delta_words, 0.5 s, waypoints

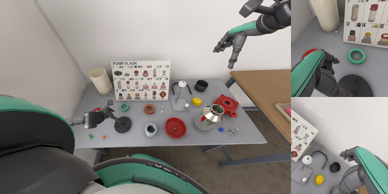R 312 219 372, 1 100 1, -1 -1 100, 96, tips 15 -12 123, 21 106 124, 4 106 125, -13 107 122, -28 104 102. L -211 567 295, 42 90 12, 57 -16 -80, 58, tips 15 4 124, 15 -95 127, 6 -44 74, -10 -40 66, -21 -39 59. Base. Head 19 48. Camera 1343, -2 79 61, 100 2 0

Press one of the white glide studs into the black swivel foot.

R right 0t500500500i500500500m500500500r500500500l500500500 L left 23 away 51 tipaway 11 cw 28 tipleft 12 close 9t500492500i500504498m501500501r500500500l500500501 B500500500
